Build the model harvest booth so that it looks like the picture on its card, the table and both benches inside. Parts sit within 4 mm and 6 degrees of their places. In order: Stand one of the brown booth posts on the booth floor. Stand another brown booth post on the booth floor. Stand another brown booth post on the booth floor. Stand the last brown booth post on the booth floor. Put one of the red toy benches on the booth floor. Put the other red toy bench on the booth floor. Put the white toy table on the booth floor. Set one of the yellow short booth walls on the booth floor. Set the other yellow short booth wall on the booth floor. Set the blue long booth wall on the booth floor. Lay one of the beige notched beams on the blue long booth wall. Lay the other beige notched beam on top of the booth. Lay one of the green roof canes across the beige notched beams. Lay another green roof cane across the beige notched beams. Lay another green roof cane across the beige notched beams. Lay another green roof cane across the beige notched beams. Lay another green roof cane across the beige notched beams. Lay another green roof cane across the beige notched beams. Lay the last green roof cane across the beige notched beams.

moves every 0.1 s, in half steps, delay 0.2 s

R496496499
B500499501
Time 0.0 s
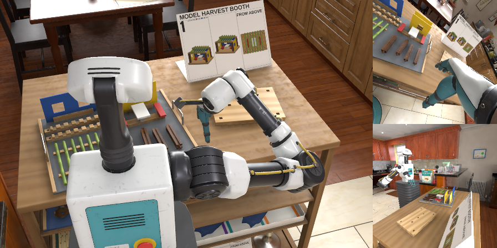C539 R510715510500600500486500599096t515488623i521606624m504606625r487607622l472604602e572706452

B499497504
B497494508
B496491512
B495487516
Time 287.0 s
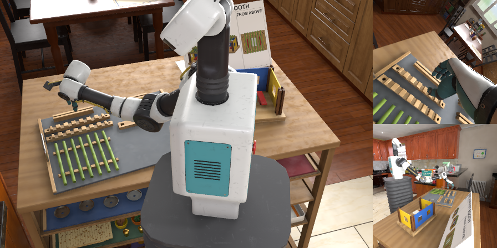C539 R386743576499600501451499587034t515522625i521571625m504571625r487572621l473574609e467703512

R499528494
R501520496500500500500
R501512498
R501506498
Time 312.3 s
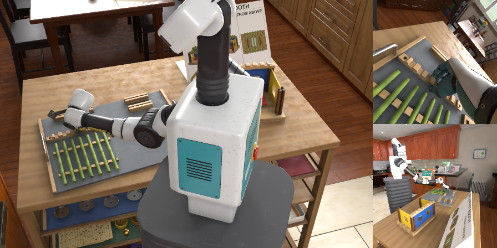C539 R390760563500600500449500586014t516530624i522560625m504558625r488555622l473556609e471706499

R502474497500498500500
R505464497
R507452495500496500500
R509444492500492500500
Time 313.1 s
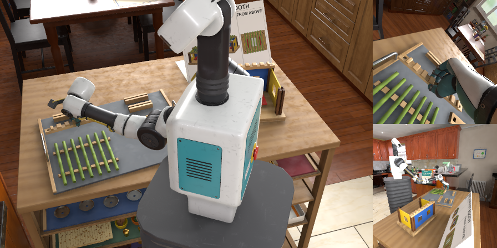C539 R393745562500600501442499581014t517530624i523561626m504558625r488555622l473556609e475709499

R521448483498470499500t501534485r500495498
R525452482498468499500
R525454479498464499500
R525452479500464500500
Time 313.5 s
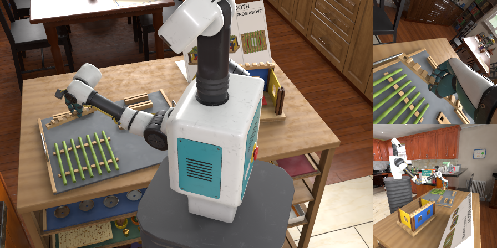C539 R397734558500600500426500568014t517530624i523561626m504558625r488555622l473556609e480711502

R525454479500466500500
R523456480498468499500
R521462483498472499500
R516468487497478500500
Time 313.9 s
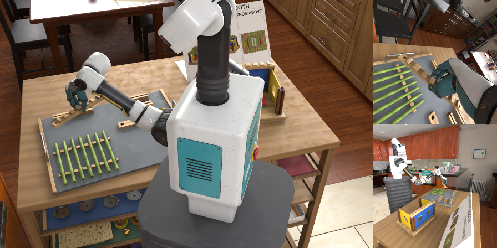C539 R402724554500600501410500544014t516530624i523560626m504558625r487555622l473556609e485711507

R510476490497484500500
R506484492500490500500
R502490494
Rt500534485i497479491
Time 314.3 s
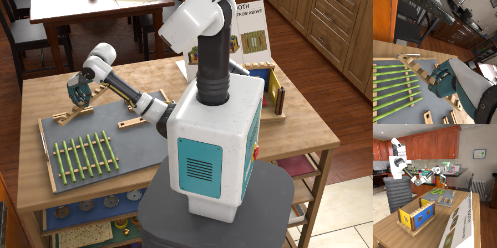C539 R405719552500600500405500532014t516530624i523560626m504558625r487555622l473556609e487710511

hold
hold
hold
hold
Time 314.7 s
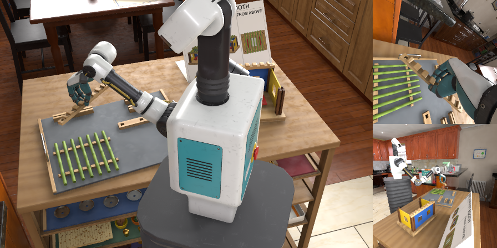C539 R405719552500600500405500532014t516531624i518561625m504558625r487555621l473556609e487710511

B500500495
B500500486
B500500476
R502496497 B500500467
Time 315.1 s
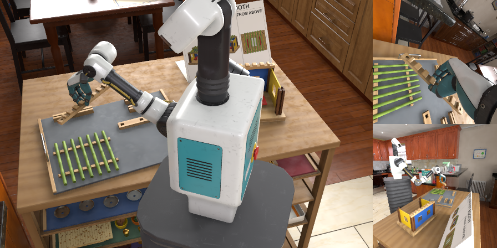C539 R406719553500600500406500533014t516531624i518561625m503558625r487554621l473556609e489710512

Rt500533485 B500500459
B500500450
B500500442
B500500435
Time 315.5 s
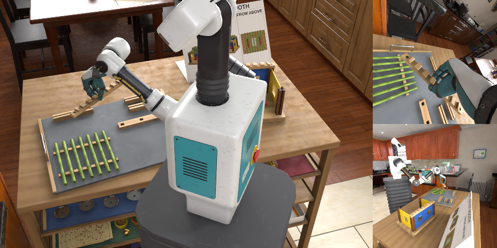C539 R420719564500600500410500543013t516531624i518561625m503558625r487554621l473556609e499710513

B500500431
Rt499533485 B500500425
B500500422
B500500420
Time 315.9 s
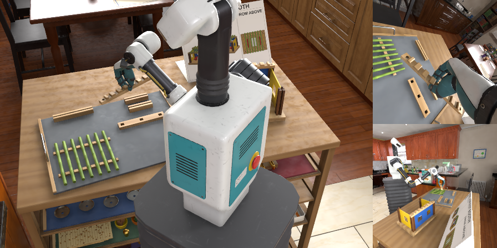C539 R449719578500600500420500560013t515531624i518561625m503558625r487554621l473556609e517710513

B500500420
B500500421
B500500423
B500500425
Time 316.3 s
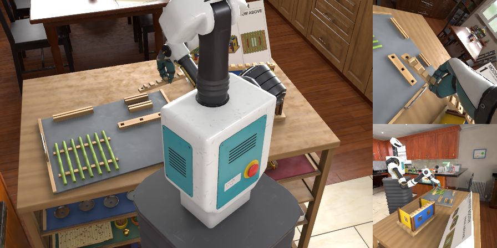C539 R492719589500600500439500580013t515531624i518561625m503558625r487555621l473556609e538710509

B500500431
Rt499533486i502478491 B500500435
B500500442
B500500449
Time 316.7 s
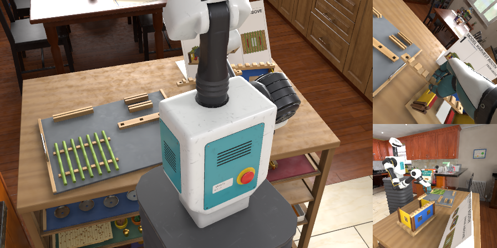C539 R523719589500600500456500590013t515531624i518561625m503558625r487555621l473556609e554710501

B500500458
Ri500480492 B500500467
B500500476
B500500486
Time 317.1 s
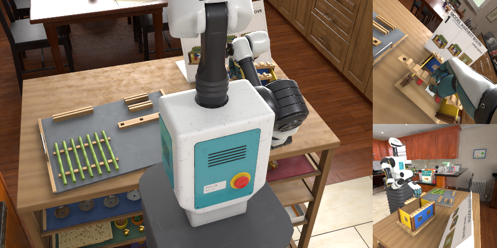C539 R547719585500600500469500595014t514530624i521560625m504558625r487556622l473556609e563710494

Rt501535485i497484493m501492497
hold
hold
hold
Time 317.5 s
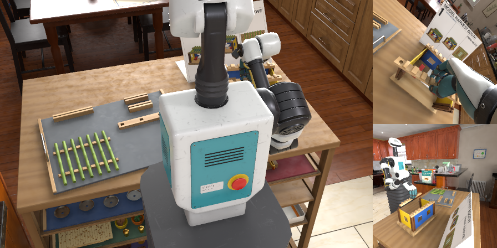C539 R552719584500600500473500596014t512529624i523558625m504558625r487557622l473556609e565710492

Rt503535485i497483493
hold
hold
hold
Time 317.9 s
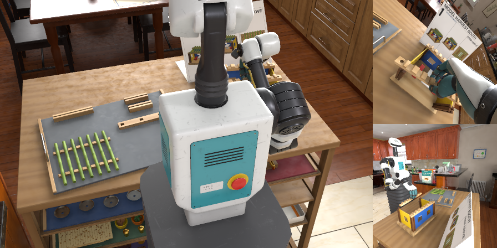C539 R552719584500600500473500596014t513530624i522559625m504558625r487557622l473556609e565710492

R500498497500502500500
R501498496501504498500t504534485i499482492m500492496r501492497
R505500494501508498500
R505502494501510498500
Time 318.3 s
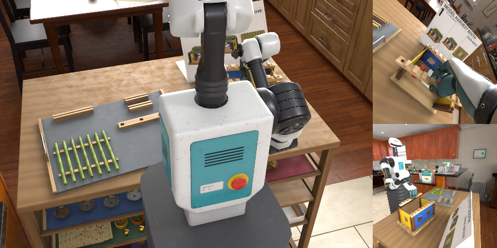C539 R552719584500600500474500596014t513530624i521559625m504558625r487557622l473556609e565710492

R507502495500510497500
R505502494500510497500t504535485
R507502495501510498500
R504504495501508498500
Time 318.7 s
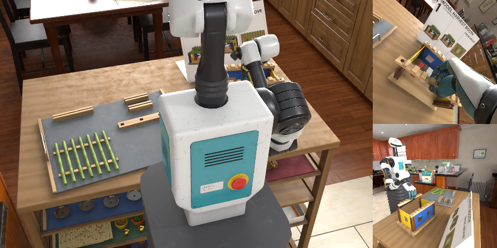C539 R554720583502600500480501598014t513530624i523559625m504558625r487557622l473556609e564711491

R504504495
R501506496498502499500
Rt505535484
R497500498
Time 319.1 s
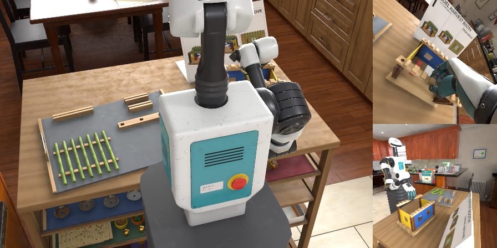C539 R555722582503600500485501599014t514530624i523559625m504558625r487557622l473556609e564712490

hold
hold
R500496497
hold
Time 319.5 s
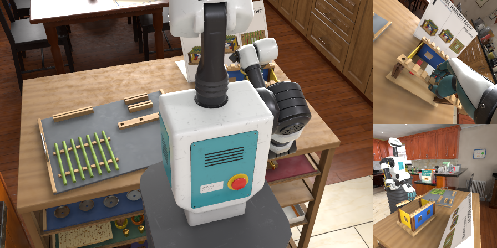C539 R555723582503600499485501599014t515530624i523560625m504558625r487556622l473556609e564712489

Rt503534485i497480491r501493497
hold
hold
hold
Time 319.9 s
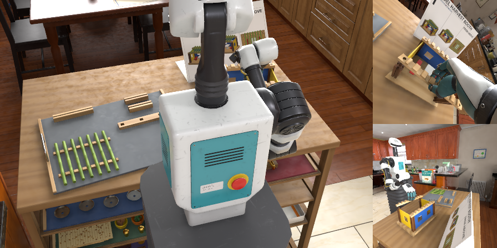C539 R555723582503600499485501599014t516530624i521560625m504558625r487555622l473556609e564712489

R498494496502498501500
R498494496503496500500
R500496497501494498500
R500496497500494500500
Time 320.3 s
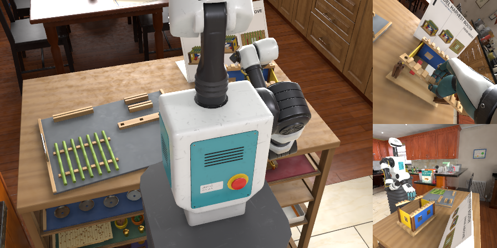C539 R555723582503600500484500599014t516530624i520560625m504558625r487554621l473556609e565713489

R498496499502494501500
R498496499502494501500
R500496497500494500500
R500496497500496500500
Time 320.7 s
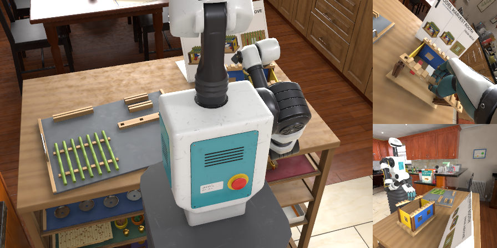C539 R555723582502600501479500598014t516530624i520560625m504558625r487554621l473556609e566712489

hold
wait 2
Rt501534485r501495498
hold
hold
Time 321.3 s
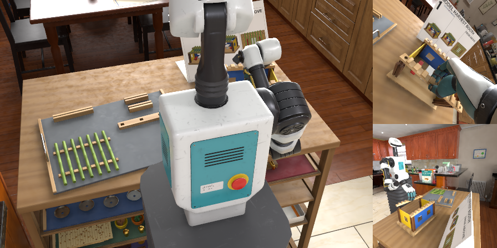C539 R555723582502600501478500597014t516530624i520560625m504558625r487554621l473556609e567712489

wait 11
R498496496500498500500
R498498496500496500500
R498498496500494500500
R497498498500492500500
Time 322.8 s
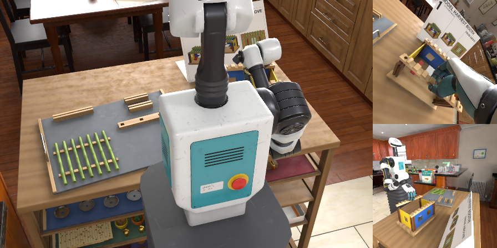C539 R555723582502600501476500597014t516530624i520560625m504558625r487555622l473556609e567712489

R497498498500490500500
R498498496t500533485m501493497
R498500496498498499500
hold
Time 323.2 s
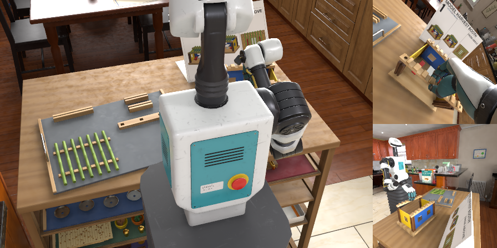C539 R555723582502600501471500596014t515530624i520560625m504558625r487555622l473556609e569712489

R498500499
R498500499
R498500499
R497500498
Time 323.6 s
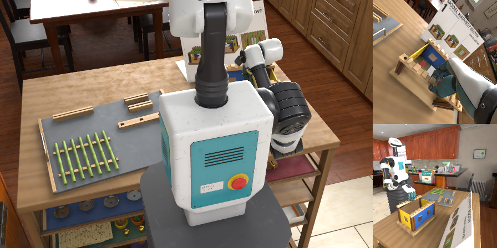C539 R555724582502600500471501596014t515530624i520560625m505558625r487555622l473556609e568712489

hold
hold
hold
hold
hold
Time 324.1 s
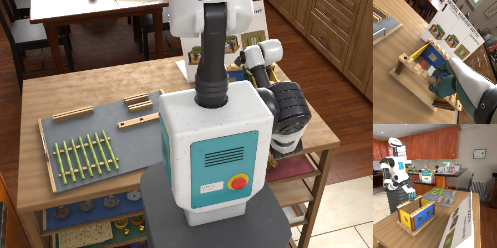C539 R555725582502600500471501596014t515530624i520560625m505558625r487555622l473556609e568712489

R500496497503502500500
R501496498503504500500
hold
R498498499500504500500
hold
R497500498
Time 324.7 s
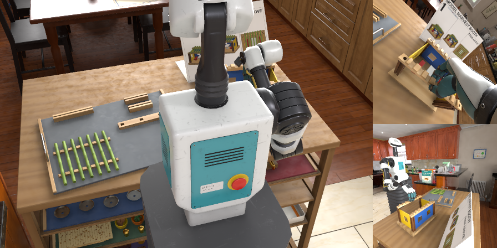C539 R555725582502600501473500596014t514530624i520560625m505558625r487555622l473556609e568712488

R498502496
R498504496
R498496499
R498496499
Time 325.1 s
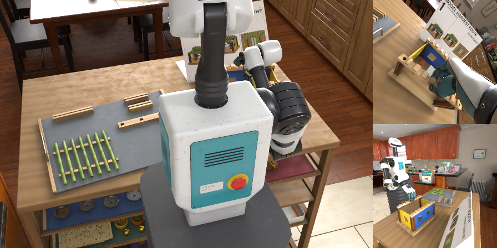C539 R555725582502600501474499596014t514530624i520560625m505558625r487555622l473556609e568712488

hold
hold
hold
hold
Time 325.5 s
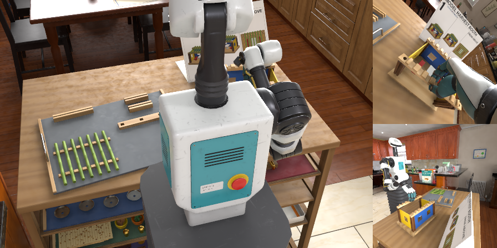C539 R555725582502600501474500596014t514530624i520560625m505558625r487555622l473556609e568712488

hold
hold
R500496497500502500500
R500496497500504500500
R500496497500504500500t502534486r501493497
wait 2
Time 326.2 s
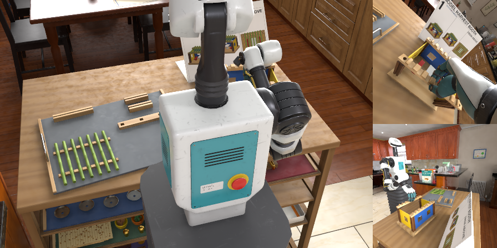C539 R555725582502600500476500597014t514530624i520560625m505558625r487555622l473556609e568712488

R500498497
hold
R498500499
R498502499
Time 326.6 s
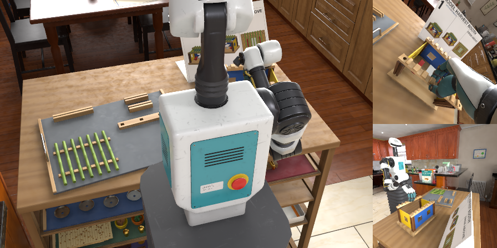C539 R556725582502600500476500597014t514530624i520560625m505558625r487555622l473556609e568713488

R497502498500498500500
R497504498
R498502499
R500502497
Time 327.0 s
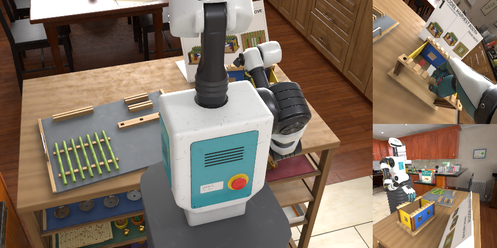C539 R555727582502600500475500597014t514530624i520560625m505558625r487555622l473556609e567713488

R500502497
R498502496
R498500496
R498500496t503534485m500494498
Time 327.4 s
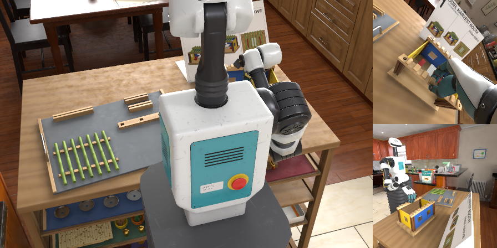C539 R555727582502600500475500597014t515530624i520560625m505558625r487555622l473556609e568713487

hold
R498502499
hold
R498496499
R500496497
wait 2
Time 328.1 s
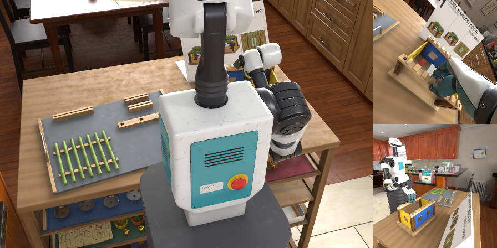C539 R555727582502600500475500597014t515530624i520560625m504558625r487555622l473556609e568713487

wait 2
Rt502526491i500485495m500495498r501495498
Rt500509498i500495499m500498500r500498499
Rt500499500i500501500m500501500r500501500l500501500
Rt500497500i499503500m500503500r500503500l500504500
Rt500496499i499505499m500505499r500504500l500506500
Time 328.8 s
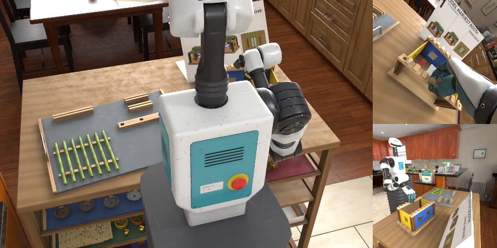C539 R555727582502600500475500597016t515528625i521561626m504559626r487556622l473556609e568713487

Rt500488499i500515499m500514499r500519499l500517500
Rt500491500i500513500m500514500r500517500
Rt500495500i501507500m500510500l500513500
hold
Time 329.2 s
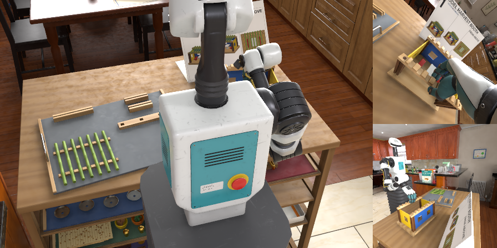C539 R556728582502600500475500597041t515518624i521575625m504573625r487573622l473573609e568713487

Rt500501500
hold
R498490499
R498484499
R498472499
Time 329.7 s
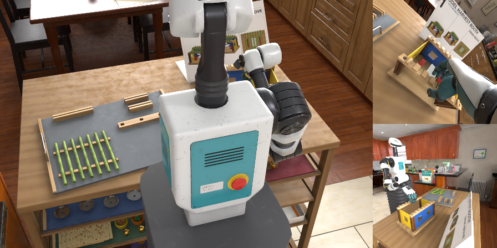C539 R556727582502600500475500597041t515519624i521574625m504575625r487575622l472577609e568713488

R497462498
R498448496
R498442496
R500448497
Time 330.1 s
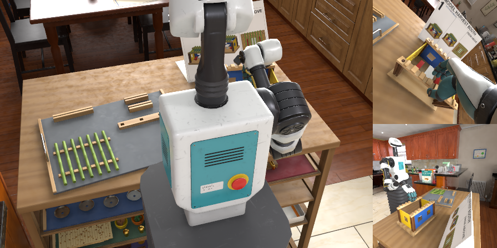C539 R555722582502600500475500597041t515519624i521574625m504575625r487575622l472577609e568711490

R500462497
R500478497
hold
hold
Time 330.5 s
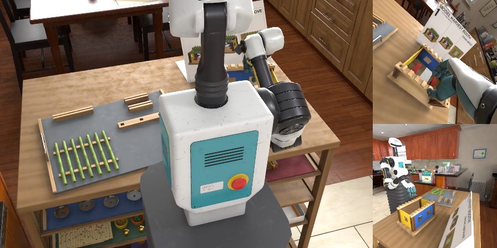C539 R556712582502600500475500597041t515519624i521574625m504575625r487575622l472577609e568708494

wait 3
Rt500497501i500505502m500501501r500499499
Rt500488502i501514502m500509502r501486494l501494499
Rt500477501i502524501m501521502r502470476l504475491
Rt500475499i502524498m502527500r502468457l507462469
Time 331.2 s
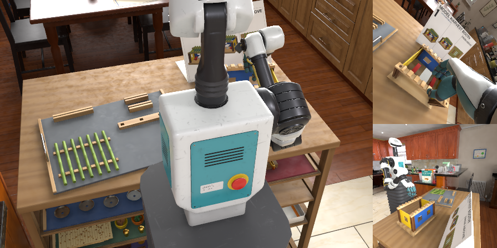C539 R556712582502600500475500597049t515515625i521580627m504577626r487571620l473576609e568708494

Rt500481497m502522498r503482455l505472458
Ri501507498r501495471l502488465
Rl500500481
Rr500501496
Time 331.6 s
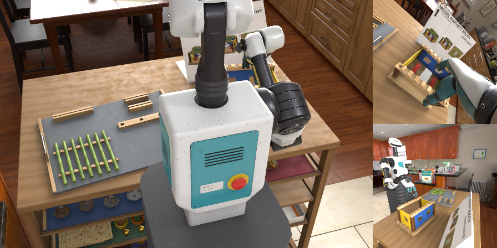C539 R556712582502600500475500597096t515488623i524605625m506606625r490540569l479538565e568708494

Rr500500498
Rr500500499l500500498 B500499506
B499497516
B498495528
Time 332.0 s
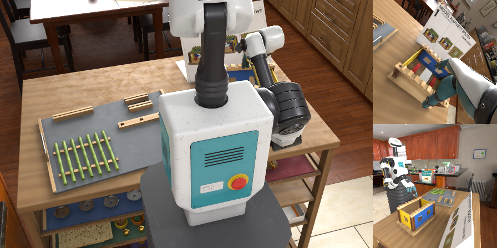C539 R555712583502600500474500597096t515488623i524605624m506606625r490540566l479539560e568708494

B498493538
B498492548
B498490557
B497489564
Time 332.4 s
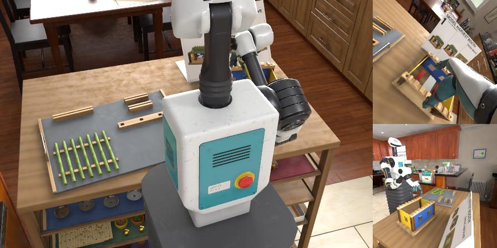C539 R537712587502600501462500592096t515488623i524605624m506606625r490540566l478539559e563708500

R497496498 B497488570
B497487574
B497487576
B496487578
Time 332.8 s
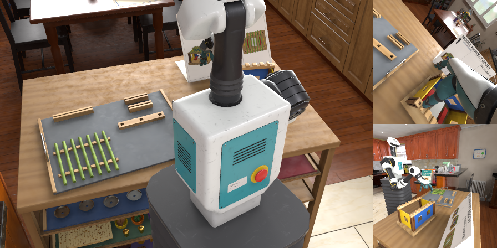C539 R512712590502600501445500584096t515488623i524605624m506607625r490540566l478539559e552708511

B496487576
B497487573
B497488569
B497489563
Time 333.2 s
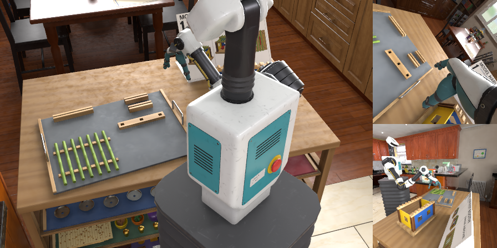C539 R480712587501600501427500569096t515488623i524605624m506607625r490540566l478539559e538708519

B498490555
B498492547
B498494536
B499496525
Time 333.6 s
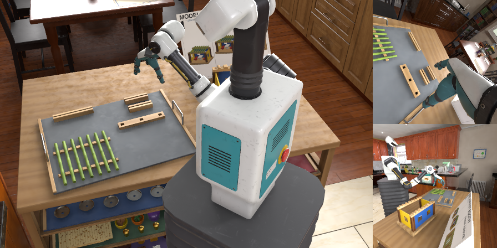C539 R456712579501600501416500554096t515488623i524605624m506607625r490540566l478539559e526708523

B499498514
B499499507
B499499509
B497499519
